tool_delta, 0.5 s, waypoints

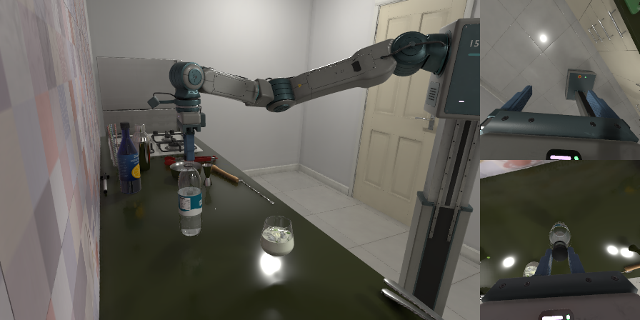R -137 229 786, 0 100 0, -33 0 95, 30. L 960 62 389, 0 100 0, -94 0 35, 110. Camera 476, 1 29 96, 100 -2 0

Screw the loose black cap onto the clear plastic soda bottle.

R500500501500501500471 L500499501500500500500
